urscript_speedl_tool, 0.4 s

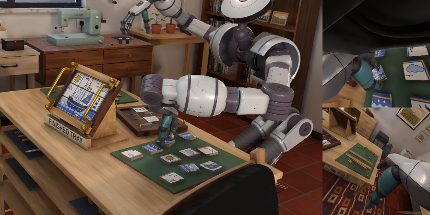R -103 399 2404, 0 100 0, -84 0 -55, 119, tips 21 -14 152, 30 130 154, 6 130 155. L 70 665 1578, 0 100 1, -41 0 -91, 54, tips 21 -20 153, 30 -94 155, 6 -95 154. Base. Camera 693, 2 32 95, 100 -8 0

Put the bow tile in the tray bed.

speedl(in_tool([0.000, 0.000, 0.000, 0.00, 0.00, 0.00]), a=5) # right
rq_move(0) # right
set_thumb([0.000, 0.000, 0.000]) # right
set_index([0.000, 0.000, 0.000]) # right
set_middle([0.000, 0.000, 0.000]) # right
speedl(in_tool([0.000, 0.000, -0.007, 0.00, 0.00, 0.00]), a=5) # left
rq_move(172) # left
set_thumb([0.000, 0.000, 0.000]) # left
set_index([0.000, 0.000, 0.000]) # left
set_middle([0.000, 0.000, 0.000]) # left
set_base([0.000, 0.000, 0.000])
